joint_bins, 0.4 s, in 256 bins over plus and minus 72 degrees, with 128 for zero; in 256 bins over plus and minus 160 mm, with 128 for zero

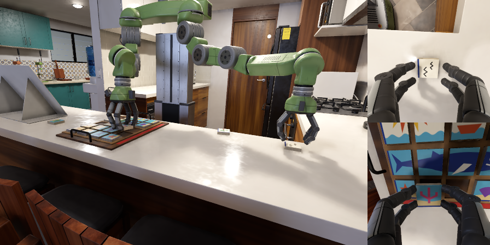R joints -36 27 41 35 139 118 -4, 553 143 1009, 11 5 -99, -99 0 -11, 46, tips 19 -30 146, 18 32 146, -18 31 146, -18 -31 146. L joints 64 47 25 19 143 112 -9, 348 741 1001, 0 0 -100, -2 100 0, 55, tips 18 36 147, 18 -35 147, -18 -35 146, -18 35 146. Torso joints 823. Base. Camera 1120 675 1225, -87 -42 -26, -44 90 2

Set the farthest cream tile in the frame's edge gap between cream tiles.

128 128 124 128 130 123 131 64 128 128 128 128 128 128 128 128 128 128 128 128 128 129 122 129 131 122 131 120 128 128 128 128 128 128 128 128 128 128 128 128 129 128 128 128
